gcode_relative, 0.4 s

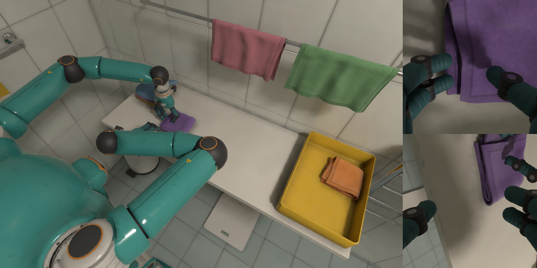R 403 18 956, 66 10 -75, 75 -5 65, 66, tips 0 -42 146, 12 41 147, -12 41 147. L 555 72 903, 1 0 -100, 8 -100 1, 32, tips 0 25 145, 12 -25 147, -12 -24 146. Base. Camera 101 -459 1667, 48 37 -79, 58 -81 -2

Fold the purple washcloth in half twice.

T1 G91 G1 X0.0 Y0.0 Z0.0 A0.0 B0.0 C0.0 S66.4
T2 G91 G1 X-0.1 Y-0.2 Z-9.8 A0.0 B0.0 C0.0 S22.8
T2 M100 (thumb) 0.0 -0.6 0.5
T2 M100 (index) 0.0 1.5 0.8
T2 M100 (middle) 0.0 1.3 0.5
